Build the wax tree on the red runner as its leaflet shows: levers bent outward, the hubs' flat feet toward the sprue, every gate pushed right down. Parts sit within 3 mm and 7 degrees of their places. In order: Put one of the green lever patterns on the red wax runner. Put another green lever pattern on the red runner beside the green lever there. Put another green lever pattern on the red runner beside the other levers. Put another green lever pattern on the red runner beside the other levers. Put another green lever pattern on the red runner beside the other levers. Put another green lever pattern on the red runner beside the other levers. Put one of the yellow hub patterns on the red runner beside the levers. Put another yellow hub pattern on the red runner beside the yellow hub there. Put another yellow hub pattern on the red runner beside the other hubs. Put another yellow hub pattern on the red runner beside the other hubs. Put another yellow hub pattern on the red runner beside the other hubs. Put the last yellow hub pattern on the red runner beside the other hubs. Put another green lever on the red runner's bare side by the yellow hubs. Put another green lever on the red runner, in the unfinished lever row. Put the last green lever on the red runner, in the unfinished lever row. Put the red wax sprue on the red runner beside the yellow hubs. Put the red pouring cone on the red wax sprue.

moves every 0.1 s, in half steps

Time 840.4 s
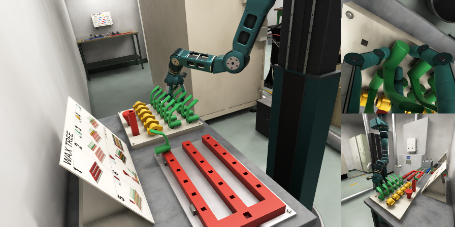C526 R492616519490599492536496407037t500476654i524514655m476514654e561560474

Rt500513496m507496499
Rt500515494m507496498
Rt500516493
Rt500517492
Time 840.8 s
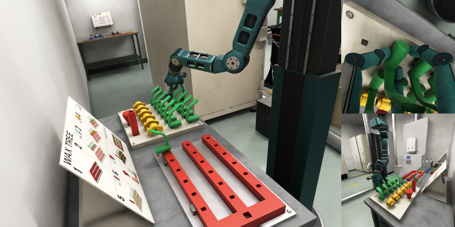C526 R492616519490599492536496407036t500477654i524514655m476514655e561560474

hold
hold
R500490500
R500478500
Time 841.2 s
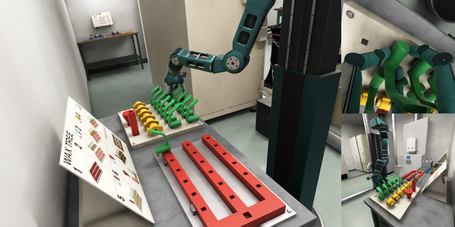C526 R492614519490599492536496407036t500477654i525514655m476514655e561560474

R500466500
R502460499500502500500
R500444504493508505500
R498430505486518508500
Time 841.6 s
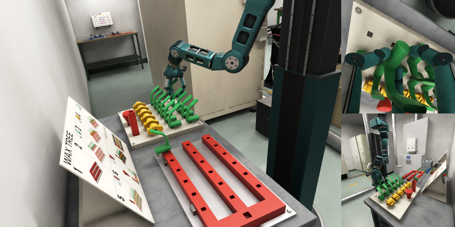C526 R492605520488599489532494406036t500477653i525514655m476514655e560560474

R496422501479528512500
R494422490473534515500
R490424469467542519500
R488428447463548521500
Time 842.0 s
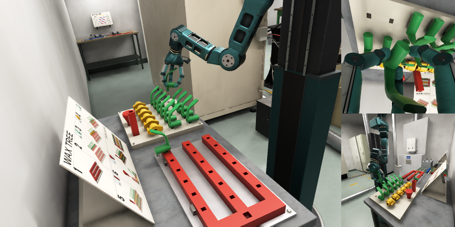C526 R490591517474594478512480403036t500477653i525514655m476514655e558558478

R482442426459550522500
R478456410459552520500
R473470397458552518500
R470480389459550516500
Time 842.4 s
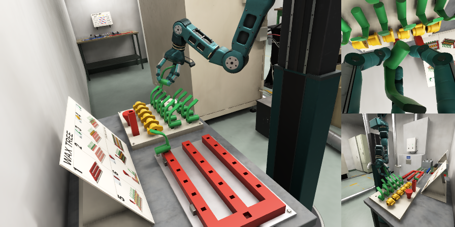C526 R485580496447578467479450416036t500477653i524514655m476514655e560560474

R468490384460548513500
R467496382459548511500
R468500379461548509500
R470502379462548506500
